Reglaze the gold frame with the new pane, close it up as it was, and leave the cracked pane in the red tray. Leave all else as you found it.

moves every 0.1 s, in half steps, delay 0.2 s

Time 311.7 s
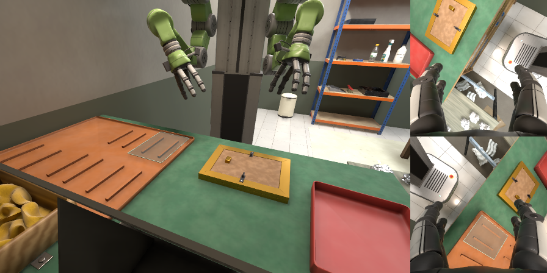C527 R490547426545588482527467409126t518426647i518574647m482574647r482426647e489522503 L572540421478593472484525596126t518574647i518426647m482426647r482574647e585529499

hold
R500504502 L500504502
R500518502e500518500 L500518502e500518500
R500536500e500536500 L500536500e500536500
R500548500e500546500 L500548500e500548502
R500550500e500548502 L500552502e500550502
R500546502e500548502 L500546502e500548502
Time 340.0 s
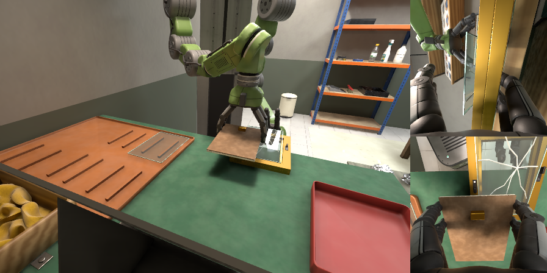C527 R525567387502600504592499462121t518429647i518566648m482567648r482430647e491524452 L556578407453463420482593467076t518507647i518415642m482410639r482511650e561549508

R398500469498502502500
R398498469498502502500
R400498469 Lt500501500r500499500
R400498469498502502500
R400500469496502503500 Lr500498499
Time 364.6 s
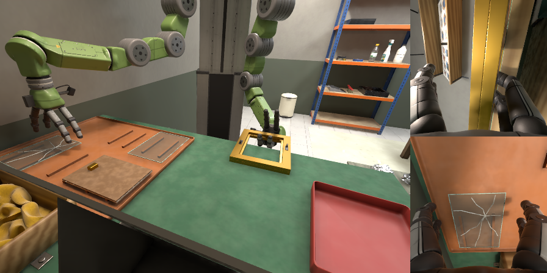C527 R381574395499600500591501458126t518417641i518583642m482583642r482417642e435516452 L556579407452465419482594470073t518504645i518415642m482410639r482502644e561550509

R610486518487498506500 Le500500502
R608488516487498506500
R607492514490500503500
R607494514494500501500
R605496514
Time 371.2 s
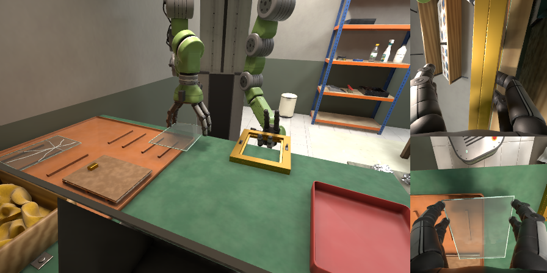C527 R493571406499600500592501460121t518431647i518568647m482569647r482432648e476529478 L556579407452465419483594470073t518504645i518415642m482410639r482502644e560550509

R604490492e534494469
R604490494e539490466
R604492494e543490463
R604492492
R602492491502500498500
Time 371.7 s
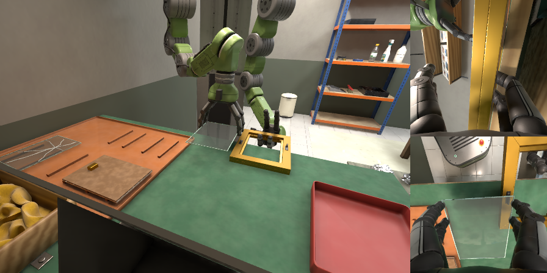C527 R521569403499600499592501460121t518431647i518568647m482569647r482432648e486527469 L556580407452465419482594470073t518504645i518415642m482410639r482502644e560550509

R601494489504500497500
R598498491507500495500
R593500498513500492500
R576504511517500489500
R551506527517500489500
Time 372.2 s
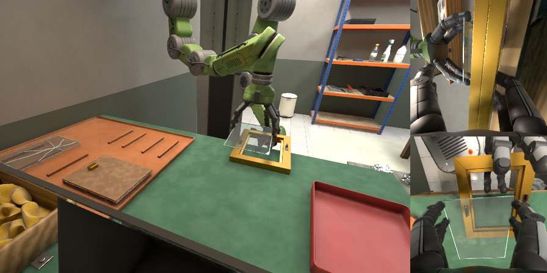C527 R546569401500600505592502460121t518431647i518568647m482569647r482432648e498524459 L556580407452465419482594470073t518504645i518415642m482410639r482502644e560550509

R528508536515502492500
R515508534513502492500
R508504525511500494500
hold
hold
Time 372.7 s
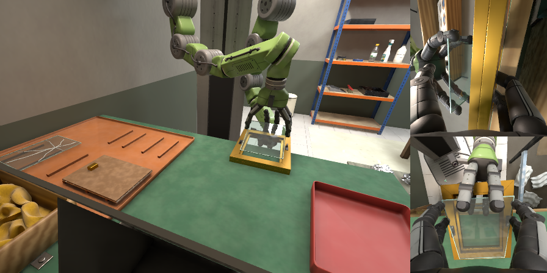C527 R557571409507598520592501460121t518431647i518568647m482569647r482432648e504523454 L556579407452465419482594470073t518504645i518415642m482410639r482502644e560550509

hold
R498498502r500536504
hold
hold
hold
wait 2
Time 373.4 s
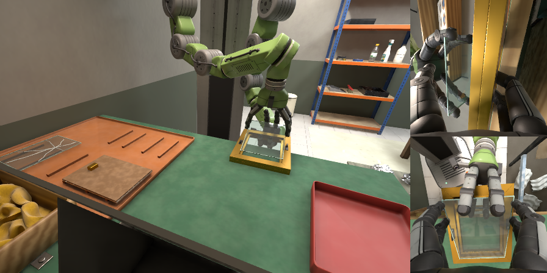C527 R557571409508598521592501460121t518431647i518568647m482569647r482432648e504523454 L556580407452465419482594470073t518504645i518415642m482410639r482502644e560550509

R496504501
R496508501
R496506501
hold
hold
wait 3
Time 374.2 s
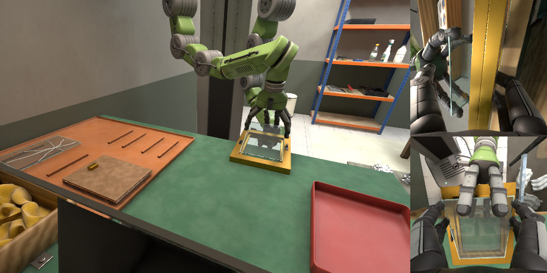C527 R557572408508598521592501460121t518431647i518568647m482569647r482432648e504524454 L556580407452465419482594470073t518504645i518415642m482410639r482502644e560550509

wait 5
R498506500
R498514500
R498514500
R498508500
hold
hold
hold
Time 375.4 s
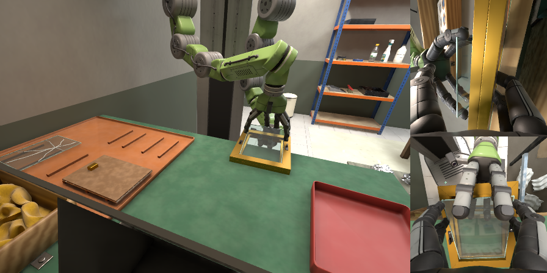C527 R557575408508598521592501460121t518431647i518568647m482569647r482432648e504525454 L556580407452465419482594470073t518504645i518415642m482410639r482502644e560550509

Rt500513503i500482504m500481504r500518504
Rt499500500i500500501m500500501r500500501
Rt500499500i500501500m500501500r500499500
Rt500498500i500501500m500501500r500499500
Rt500498500i500501500m500501500r500498500
Rt500498500i500502500m500502500r500498500
Rt500498500i500503500m500503500r500497500
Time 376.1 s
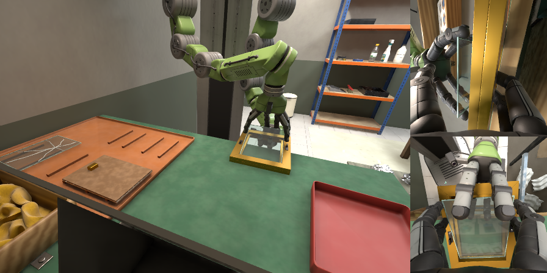C527 R557575408508598521592501460126t518428647i518570647m482572647r482430647e504525454 L556580407452465419482594470073t518504645i518415642m482410639r482502644e560550509

Rt500498500m500502500
Ri500502499r500498499
hold
R495490493498500500500i500501499
R489472479496500501500
R482460462486498504500
R476464449475494508500
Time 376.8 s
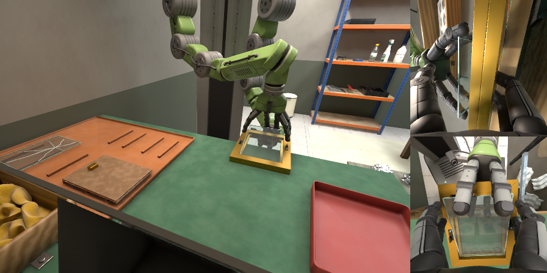C527 R556572406507598519592501460126t518425647i518574646m482575647r482426646e504524453 L556580407452465419482594470073t518504645i518415642m482410639r482502644e560550509

R462474447469488509500
R442480450471480508500
R421486457475472508500
R406490466481468505500
R400494471484466504500e449510526
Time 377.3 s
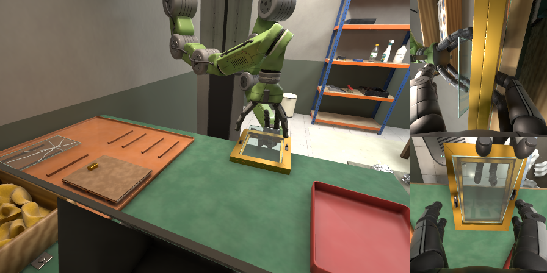C527 R543566392500600496597499474126t518425647i518574646m482575647r482426646e499523455 L556580407452465419482594470073t518504645i518415642m482410639r482502644e560550509

R398496471484466504500e450508528 Le503496495
R398498471484464504500
R399498473485464506500
R401496473485464506500
R398496471486464504500
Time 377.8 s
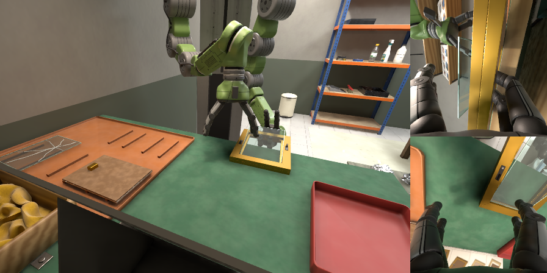C527 R515565383501598481600501507126t518425647i518574646m482575647r482426646e486527462 L556580407452465419482594470073t518504645i518415642m482410639r482502644e561549509

R394498470490464503500
R394500470493464505500
R394502468497464507500
R394506468501464508500
R396506467503462508500
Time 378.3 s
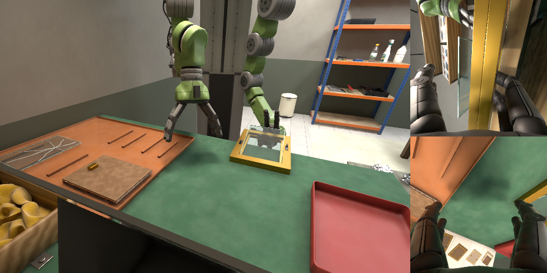C527 R487565375505597475591506540126t518425647i518574646m482575647r482426646e476528463 L556579407452465419482594470073t518504645i518415642m482410639r482502644e561549509

R398508469507464507500
R398508469509464509500
R400510469512464510500
R400510469512464510500
R402510468512466510500
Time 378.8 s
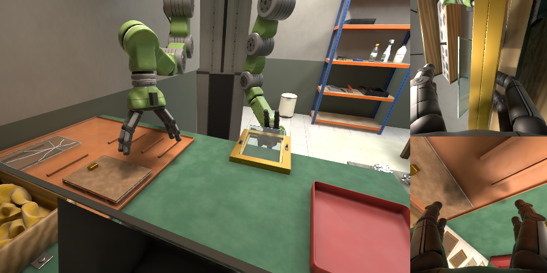C527 R459568366506599485571506570126t518425647i518574646m482575647r482426646e466521450 L556580407452465419483594470073t518504645i518415642m482410639r482502644e561549509

R404510468512466510500
R406508470511466508500
R417506474509470509500
R438504481505478507500
R464502489503488506500
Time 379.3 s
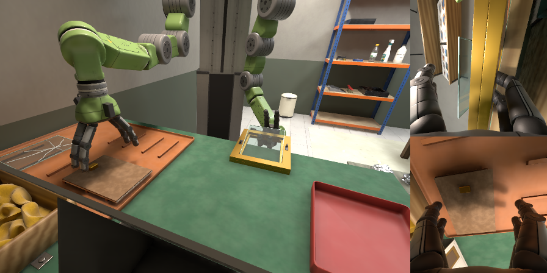C527 R433571358503600498546501589126t518425647i518574646m482575647r482426646e455509434 L556580407452466419483594470073t518504645i518415642m482410639r482502644e561549509

R488498498501494504500
hold
hold
hold
hold
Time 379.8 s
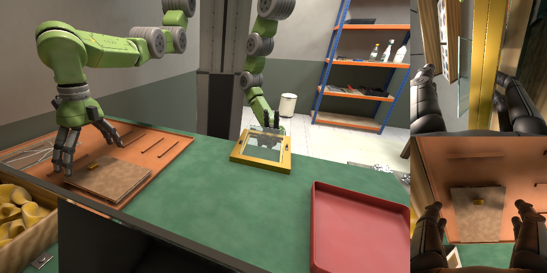C527 R428571357500600500540500592126t518425647i518574646m482575647r482426646e452507431 L556579407452465419483594470073t518504645i518415642m482410639r482502644e561549509

hold
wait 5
R502500502
hold
R502498502
hold
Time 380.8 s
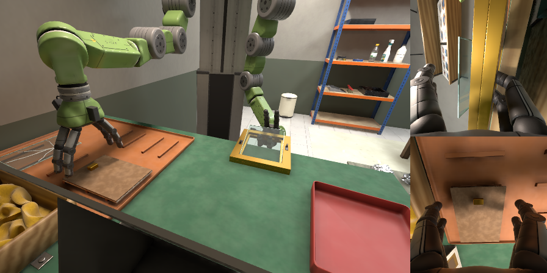C527 R429571357500600499540500591126t518425647i518574646m482575647r482426646e453507431 L556579407452465419483594470073t518504645i518415642m482410639r482502644e561549509

hold
R497524505
R493548505
R493552505
R494538503500500500500
R498526502
R500514502
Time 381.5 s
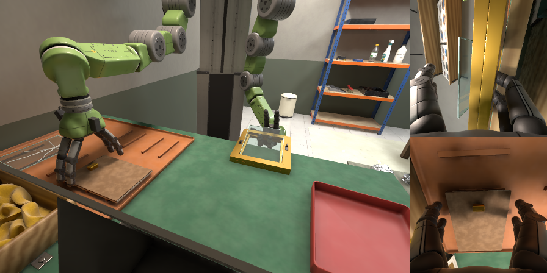C527 R427581357500600500540500592126t518425647i518574646m482575647r482426646e452510430 L556579407452465419483594470073t518504645i518415642m482410639r482502644e561549509

R501506504
hold
hold
Rt500501499m500500499
Rt500504500i500496500m500496500r500503500
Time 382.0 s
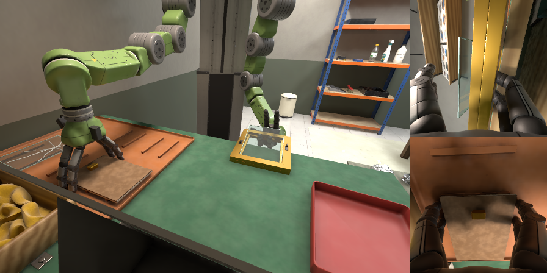C527 R427583358500600500540500591126t518425647i518574646m482575647r482425646e452511430 L556579407452465419483594470073t518504645i518415642m482410639r482502644e561549509

Rt500506500i500494500m500494500r500505500
Rt500506500i500494500m500494500r500506500
Rt500505500i500495500m500495500r500506500
Rt500505502i500491503m500491503r500509503
R502498502t500515505i500475506m500476506r500524506
Rt500525505i500461504m500462505r500537505
R502494502t500523505i500464504m500464505r500535505
